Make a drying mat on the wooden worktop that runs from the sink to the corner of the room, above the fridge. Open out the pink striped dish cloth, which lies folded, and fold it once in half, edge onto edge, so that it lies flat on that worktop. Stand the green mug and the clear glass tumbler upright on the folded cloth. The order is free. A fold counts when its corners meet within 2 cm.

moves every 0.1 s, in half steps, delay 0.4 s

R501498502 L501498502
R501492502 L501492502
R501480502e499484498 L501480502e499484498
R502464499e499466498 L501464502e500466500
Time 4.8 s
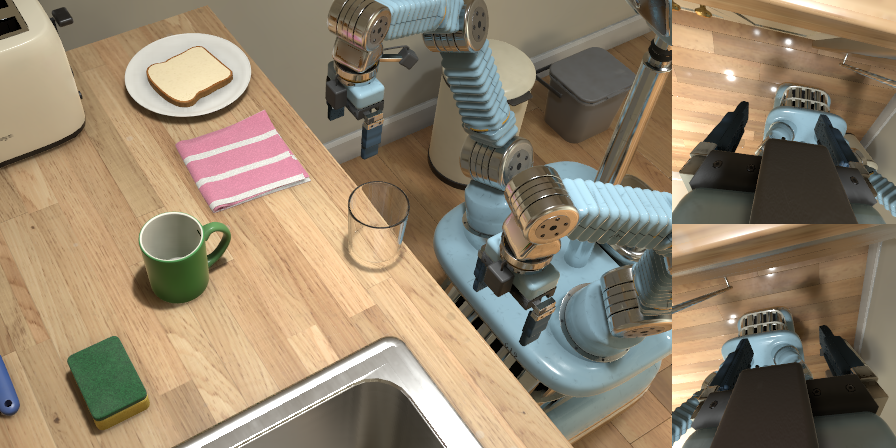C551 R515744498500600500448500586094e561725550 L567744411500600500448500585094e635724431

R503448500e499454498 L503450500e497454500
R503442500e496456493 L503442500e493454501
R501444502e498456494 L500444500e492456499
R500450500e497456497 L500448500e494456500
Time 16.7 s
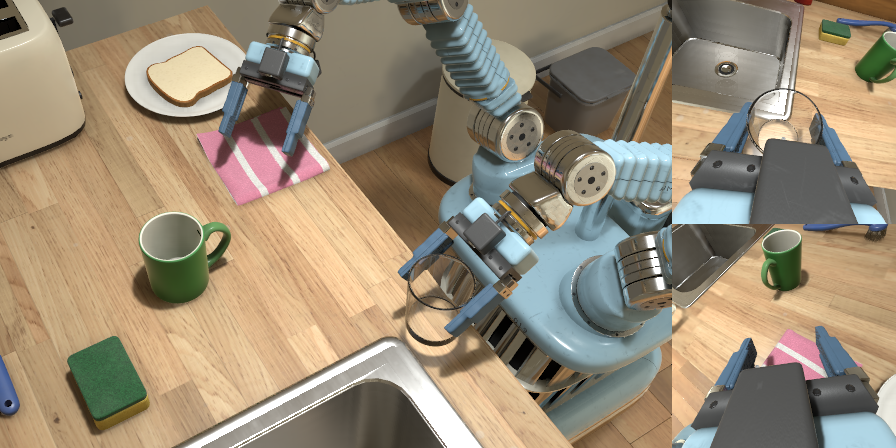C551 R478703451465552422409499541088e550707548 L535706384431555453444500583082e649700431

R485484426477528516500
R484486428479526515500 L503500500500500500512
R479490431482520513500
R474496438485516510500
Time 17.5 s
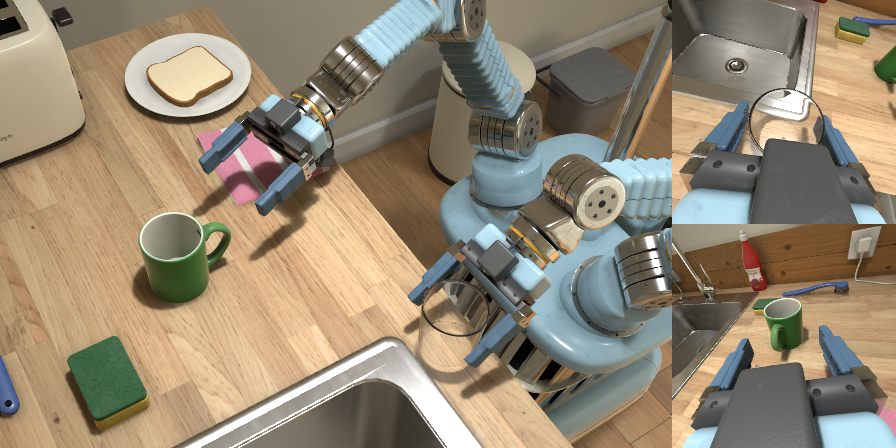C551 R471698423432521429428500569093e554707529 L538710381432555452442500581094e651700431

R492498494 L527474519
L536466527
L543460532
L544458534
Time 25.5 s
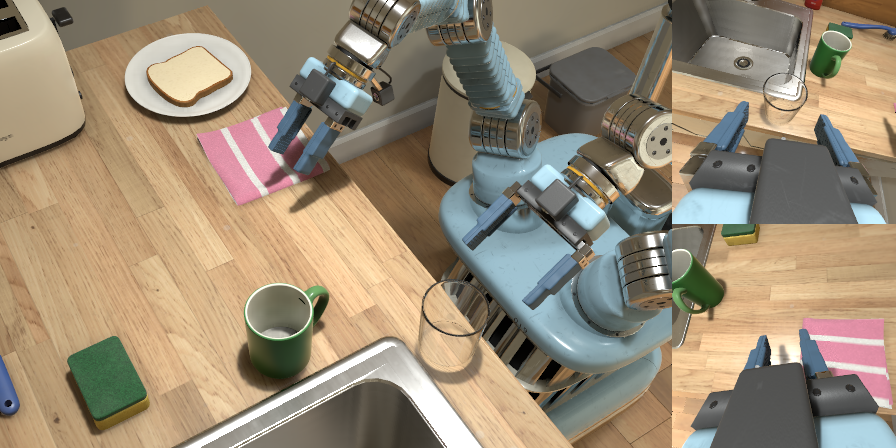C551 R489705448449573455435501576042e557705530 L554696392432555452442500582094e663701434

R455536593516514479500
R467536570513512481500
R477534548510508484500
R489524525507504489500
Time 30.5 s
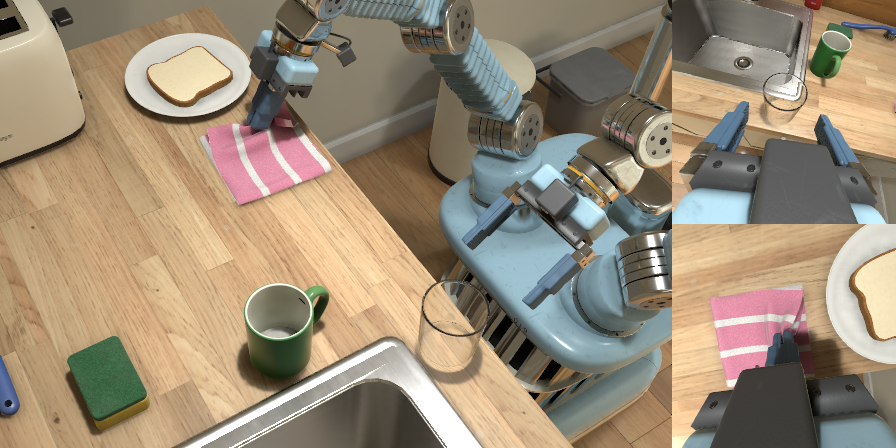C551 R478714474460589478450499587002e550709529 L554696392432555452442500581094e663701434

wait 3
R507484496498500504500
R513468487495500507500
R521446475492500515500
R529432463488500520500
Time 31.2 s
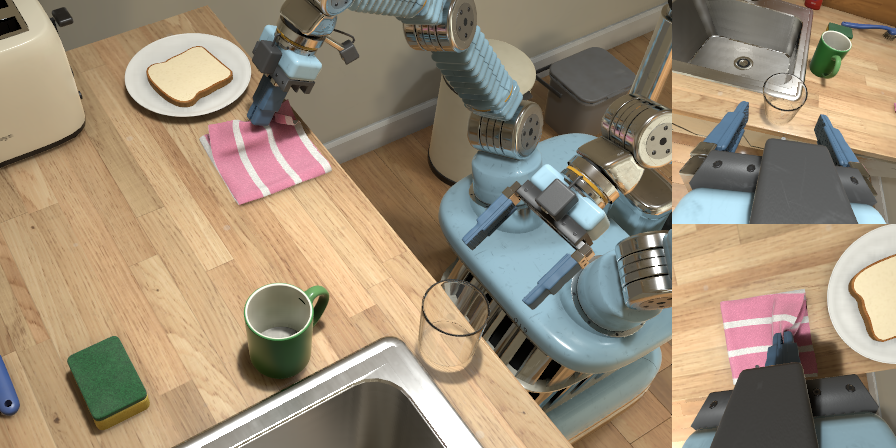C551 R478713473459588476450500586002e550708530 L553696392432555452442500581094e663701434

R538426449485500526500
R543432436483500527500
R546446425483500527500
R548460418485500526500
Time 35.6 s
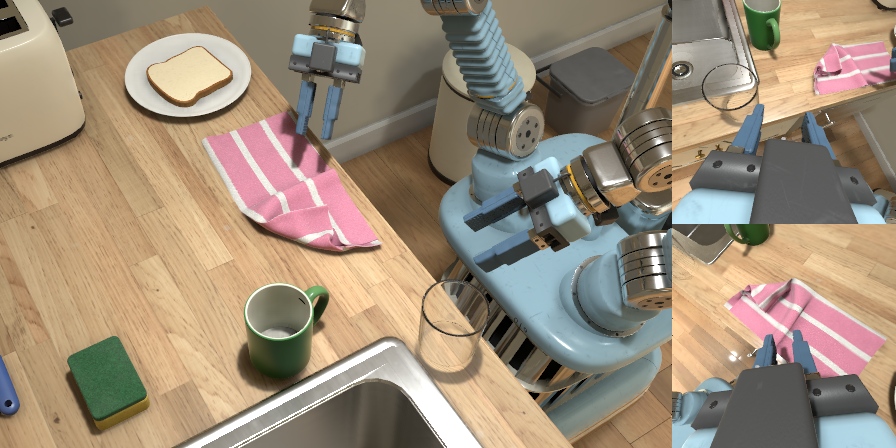C551 R497707464491572431401500513025e556704549 L548700408424565498499502600046e659701432

R480512561502468499500 L497502518502520496500
R488508542502478499500 L500500513500514497500
R497504521502488499500
L503498503500502500497
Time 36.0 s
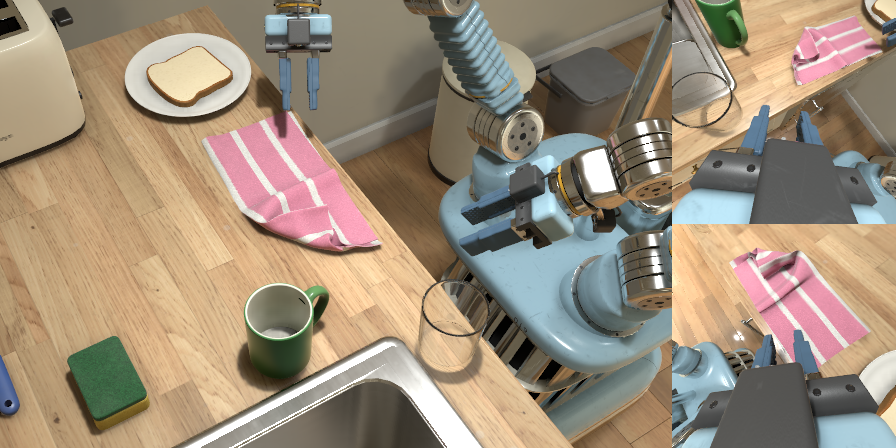C551 R492709478509572431401500488028e548708551 L547701413428569513518501598040e653700431

hold
hold
hold
hold
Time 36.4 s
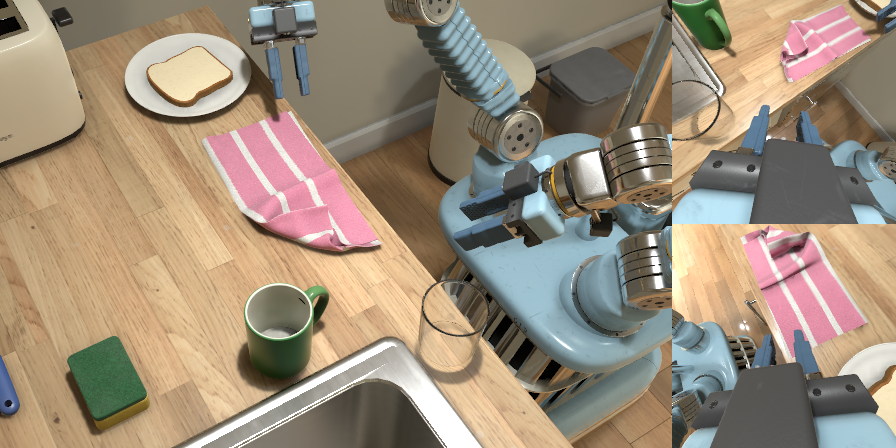C551 R491711484516572432403500477028e544711550 L547701415430569517524500597040e652700431

hold
hold
hold
hold
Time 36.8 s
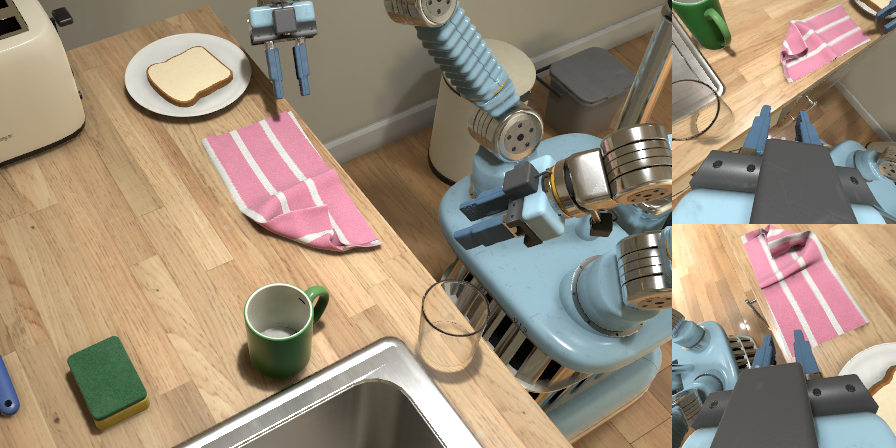C551 R491711484516572432403501477028e544711550 L547701415430569517524500597037e652700431

R502496499
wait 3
R501498502501500502500 L491502511500504500500
R503500500501498502500 L475506523499512498497
R502502499501496502500 L454516541499520496500
R500504497504494502500 L438522557498528494500
R497504497504492502500 L429526565498534494500
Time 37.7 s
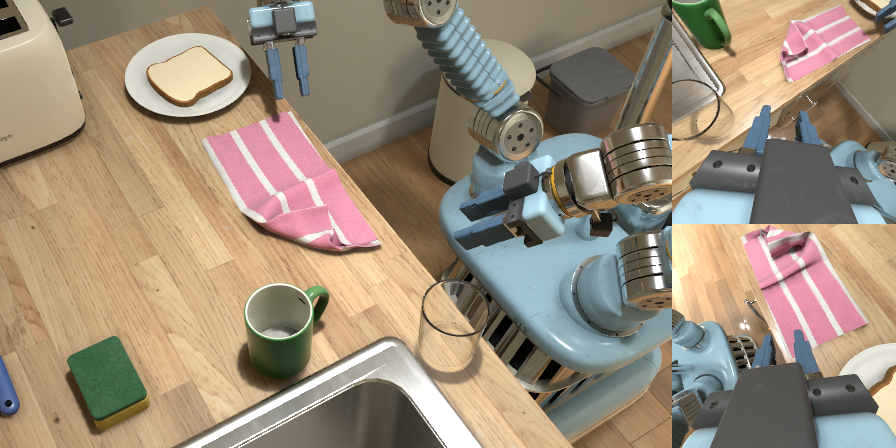C551 R491711484516572432403501477028e543711549 L547701415430569517524500597037e651700431

R499504496504492502500 L428526563499536496496
R499504496504492502500 L435526550500536497500
R500504494507492502500 L445520533499538498500
R499506496507492502500 L453518519499538498500
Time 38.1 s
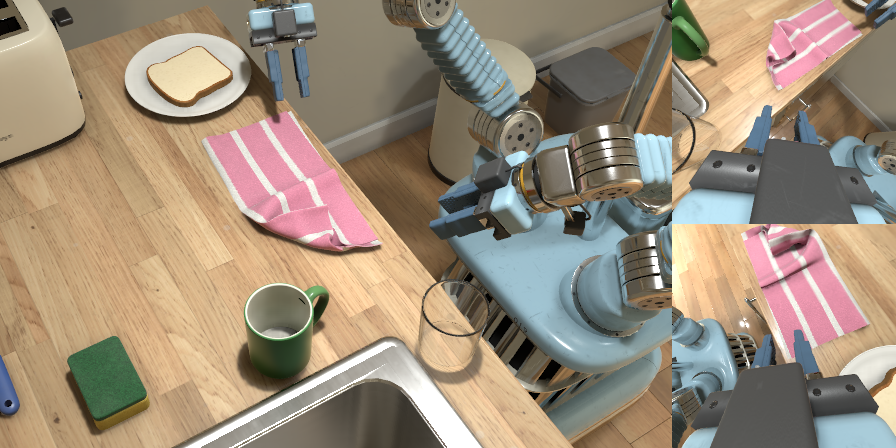C551 R490712483517574434403500474028e542712547 L537705423436572527539500592034e639700431

R499508496504492502500 L458516512499540498500
R500510497504490502500 L462516508500540500500
R502512499504490502500 L467518507500538500500
R502516499504492502500 L476524502500532500500
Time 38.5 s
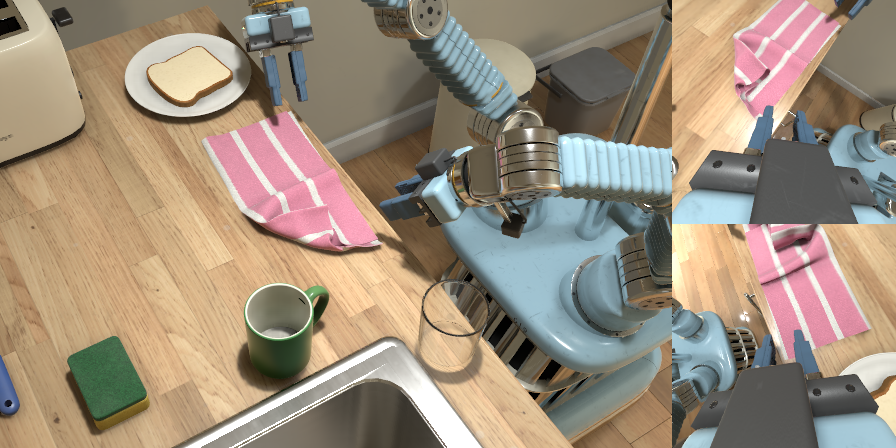C551 R490713482520576438405500469028e538715542 L524710432447574541561500579030e620704430

R503520500503492500500 L486528499499524498500
R504516502501494502500 L497524497499516498500
R503512500501496502500 L503518497499510498500
L506510500
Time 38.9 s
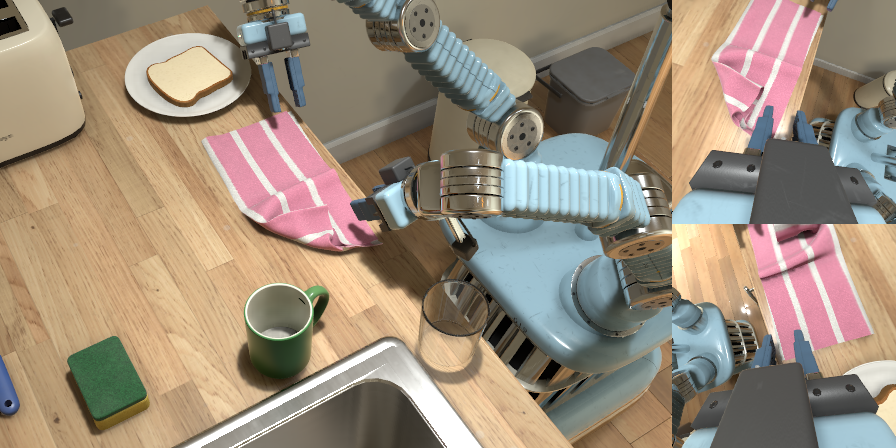C551 R489716482523578442407500463028e536717539 L516714434460574553580500560030e600715428

R503500500
L503498500
hold
hold
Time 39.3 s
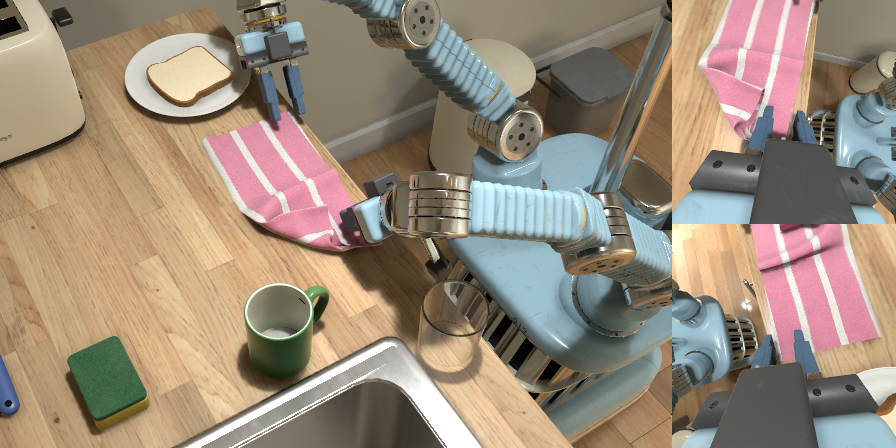C551 R489719482524579444408500460028e537716541 L515719433467575557586499551030e596718427

R503500500
R503502500
R503502500
R503502500
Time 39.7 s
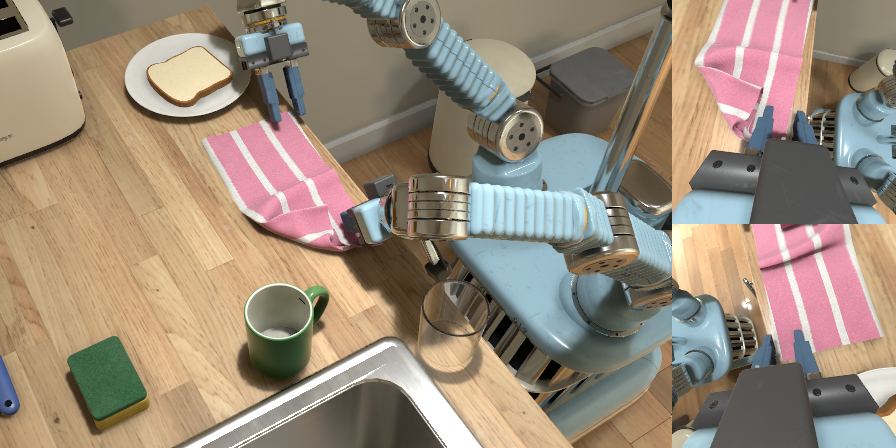C551 R489719482524579444408500460028e537716541 L515719433467575557586499551030e597718427

R503504500
R503504500
R503504500
R502498499500500500497
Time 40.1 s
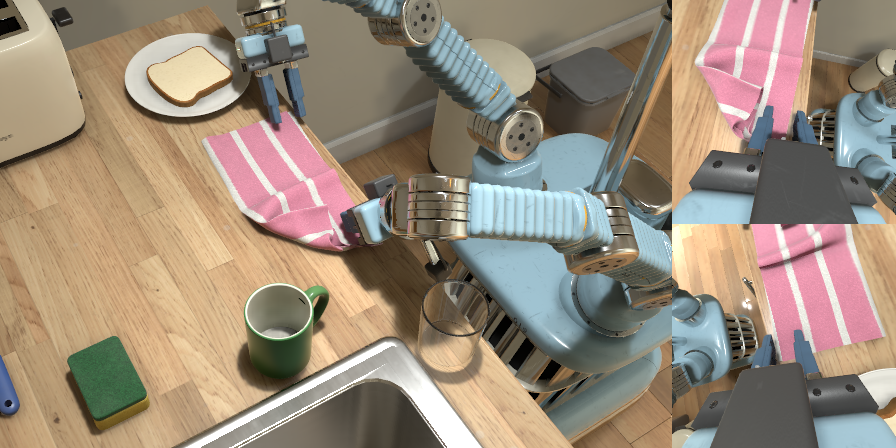C551 R489720482525579444408500460028e537716542 L515719433467575557586499551030e597718427

R502496499500500500509
hold
hold
hold
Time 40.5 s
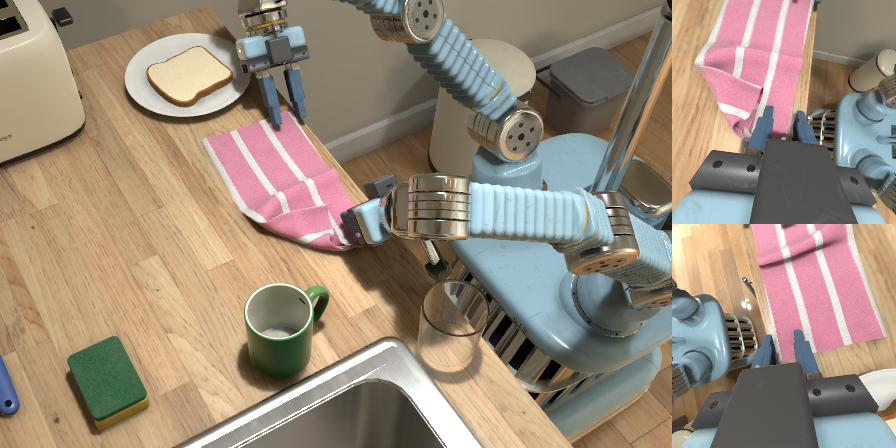C551 R489721482524579443409499460026e538715543 L515719433467575557586499551030e597718427

hold
L503498500
R501498502 L503502500
L503504500
L503504500
R503498500 L503504500
L503504500
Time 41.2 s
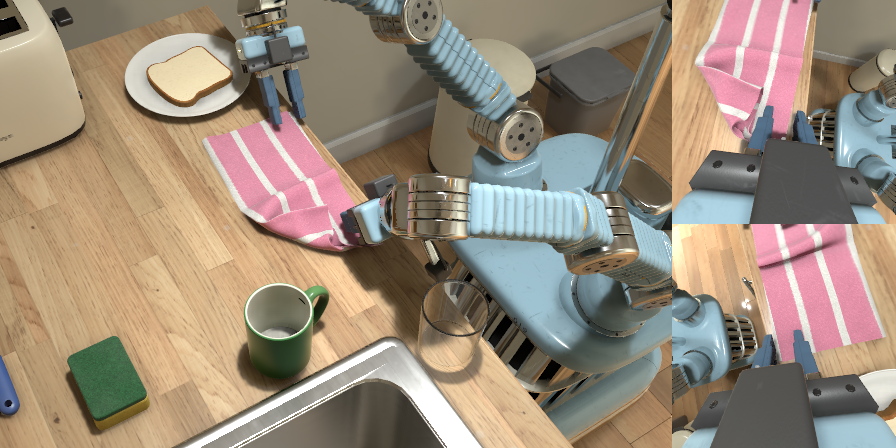C551 R489721482524579443409499460028e538715543 L515720433467575557586499551030e597718427

L503498500
hold
hold
hold
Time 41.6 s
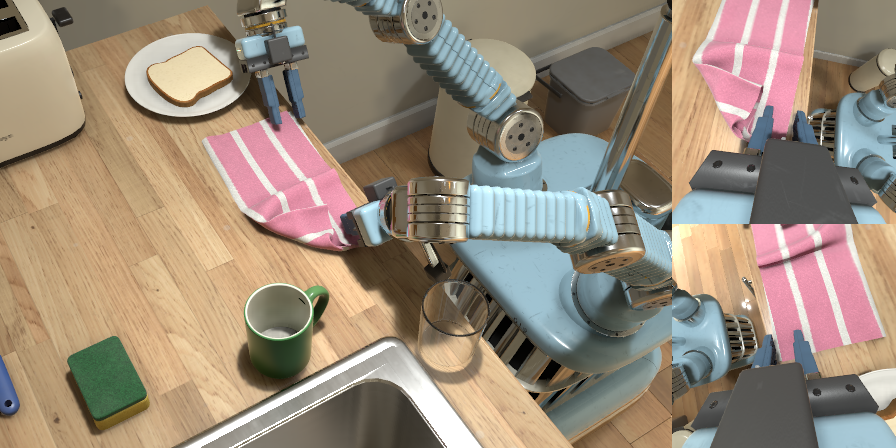C551 R489721482524579443409499460028e538715543 L515721434467575557586500551030e599716427

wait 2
R502498499500500500493
R499496498 L500496500503500495500
R496496498502500499490 L500496500505500491491
R495498497 L499498498
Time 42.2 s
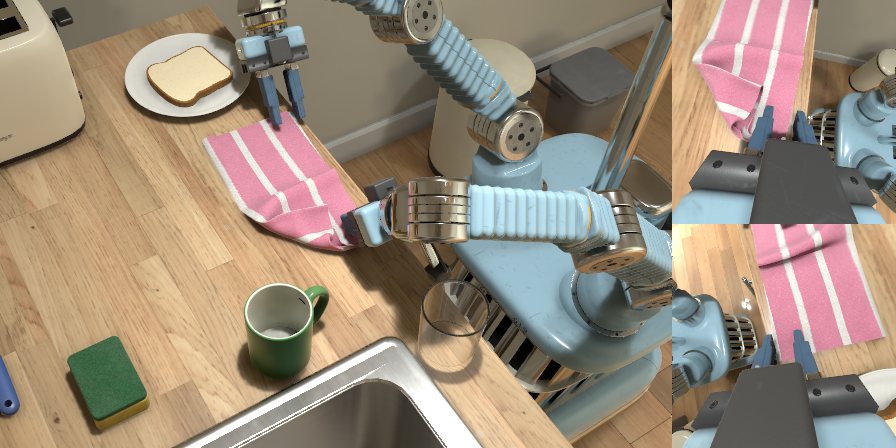C551 R489721482524579443409499460028e538715543 L515721433467575557586499551030e599717427

R496498495500500500493 L500498497503500497490e433562507
R497496497 L502500499e446552504
R495496497 L502504499e470532502
Le494504500
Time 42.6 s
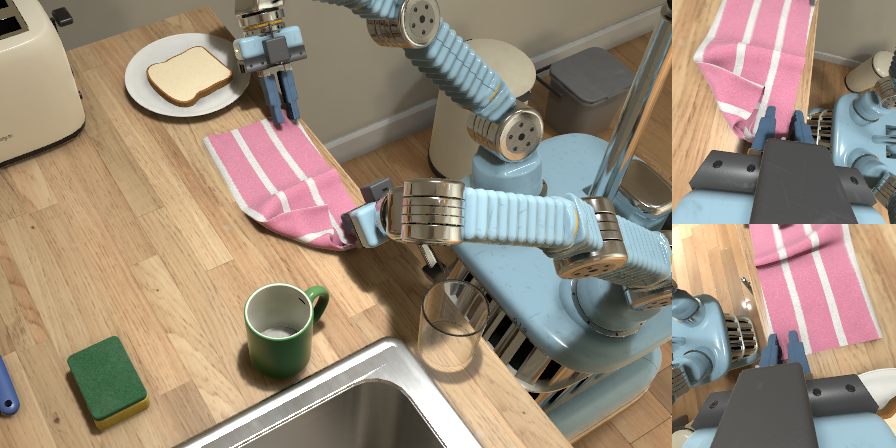C551 R488721481525579444408500460015e536717540 L515720433470575558586495551021e591723427

hold
R503498500
hold
L503498500500500500497
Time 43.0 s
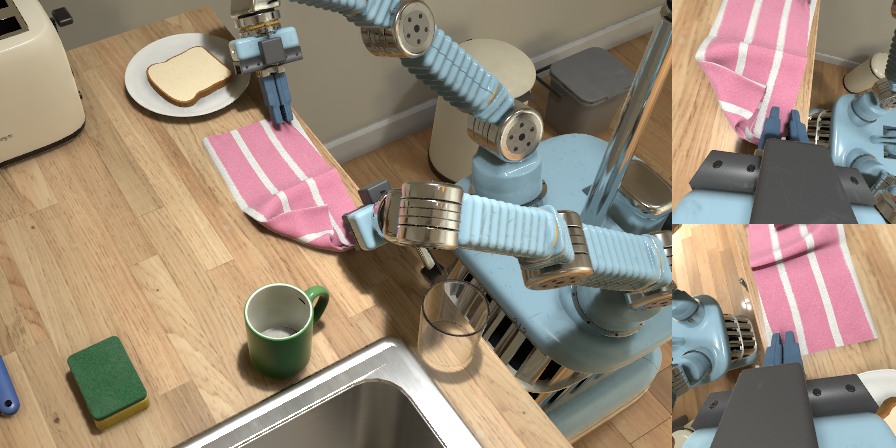C551 R487720481525579444408500460006e534719537 L514721433470575559586494552014e584729428

L503498500500500500509
Le499502498
hold
hold
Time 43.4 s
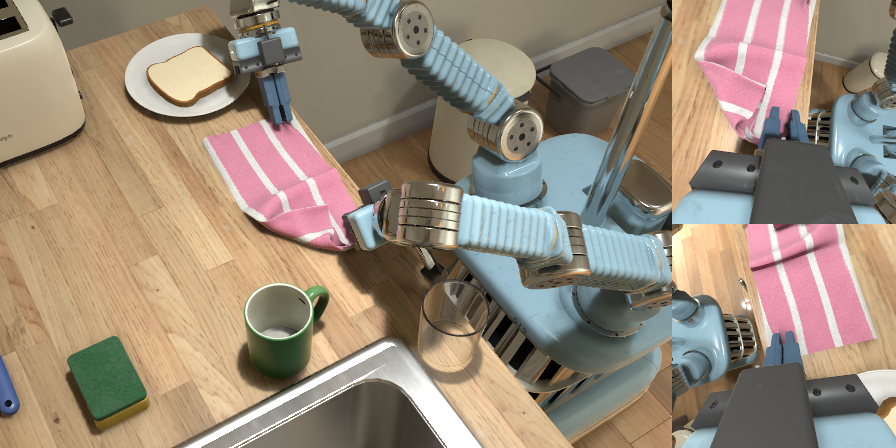C551 R487721481525579444408500460006e534719538 L514721433470575559586494551012e584729428

hold
hold
R500496500499504498495 L500496500500498500500e533468493
R496494498497506497500 L503498500501496502496e566438489
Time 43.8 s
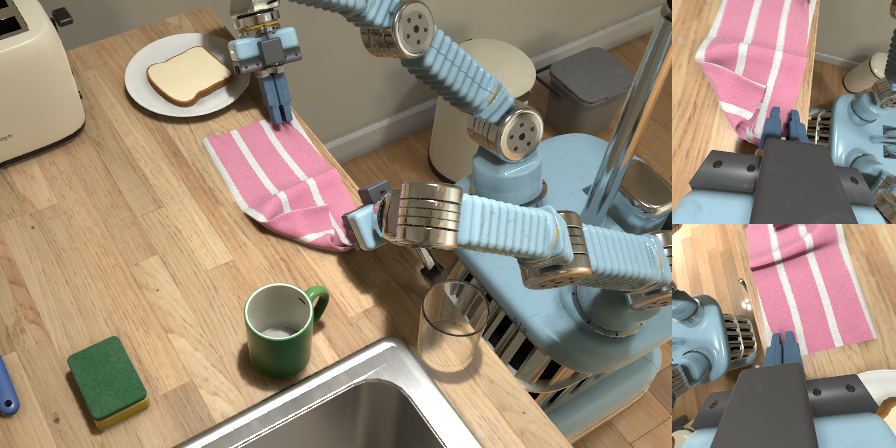C551 R487721481525579444408500460006e534719538 L514721433470575559586494551013e584729428

R499494498496506498500 L504498499503492503500e572440489
L500500497503488503494
R503496500 L497498497503488503500
L496496495504488502495
L498496494504492502500
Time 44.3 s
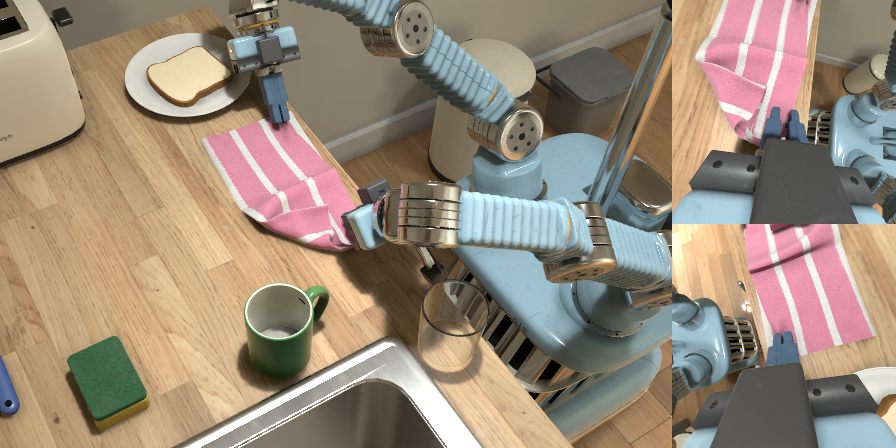C551 R486720480524578442407501462002e534719538 L514721433468574559584494553009e594721427

L497496497503494503500
L499496498
R503496500 L500494500
R502490499497504500500 L500488500501498502500
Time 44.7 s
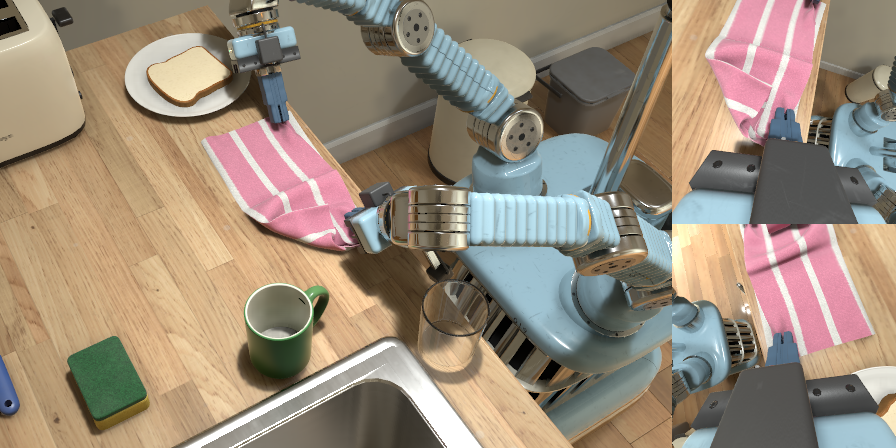C551 R486720480524577441407500463002e534719539 L513720432463572558580494559002e599717426

R500482497493510498500 L499482498504494505500
R498472494488516495500 L496474498508490506500
R496466493483520496500 L496466498509486508500
R495468494483518496500 L494468500508486506500
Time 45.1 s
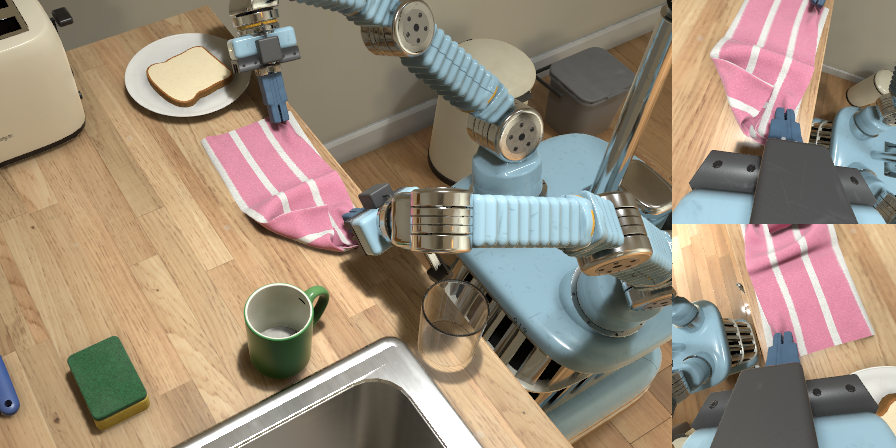C551 R486720480523577441407500464002e534719539 L513720432461572558579494560002e600717426

R497472497487514497500 L497474500505490506500
L497486500
L502494499501498502500
R503496500 L503496500
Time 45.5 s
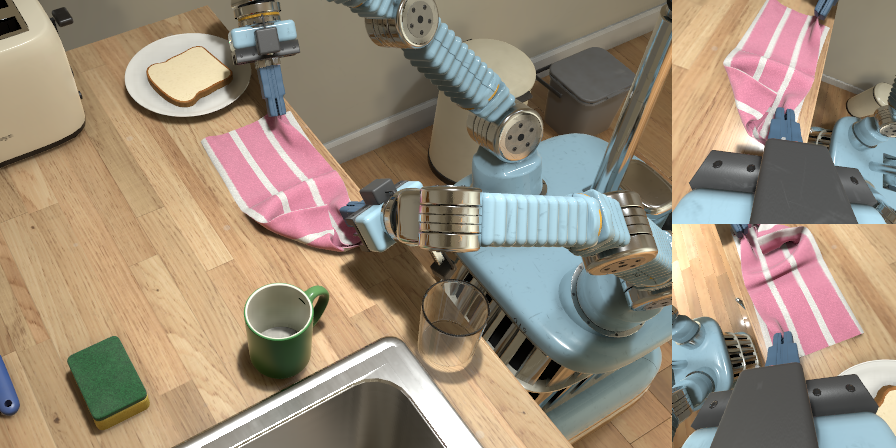C551 R485714479518570431403500475002e537716544 L511714432454567558575494566002e602715426

R503496500
hold
hold
hold
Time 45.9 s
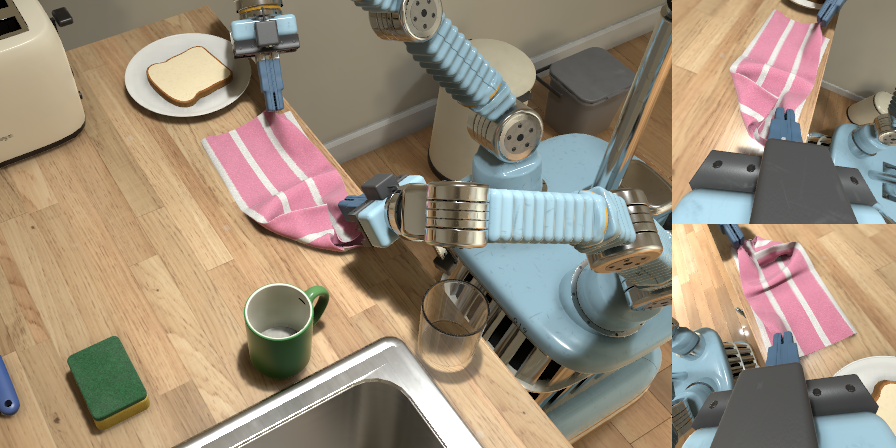C551 R485713479517568429403500477002e538716545 L511713432451565558573494568002e603714426

hold
R498492501500504506500 L500492497497496503500
R494484500499506511500 L498484494494492505500
R488472502498510523500 L494472490488484510500
R482464500499512530500 L490464485483478514500
R477458498500514537500 L486456483479476518500
R474454493499516540500 L480454480478474521500
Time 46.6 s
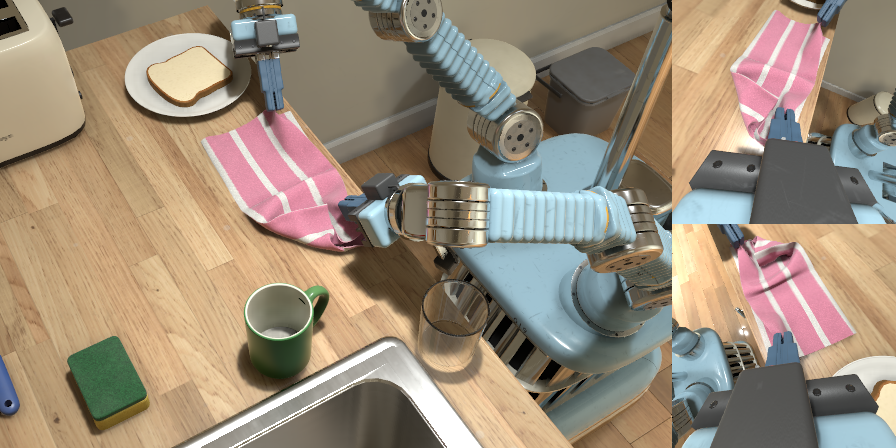C551 R484712479514569429402498479002e539715545 L511712431450565557572496569002e604714426

R470454486499516543500 L472454482477472522500
R467454483501516541500 L468454480477472522500
R464458478501514541500 L462456480477472522500
R459458477501514541500 L459458479477472522500
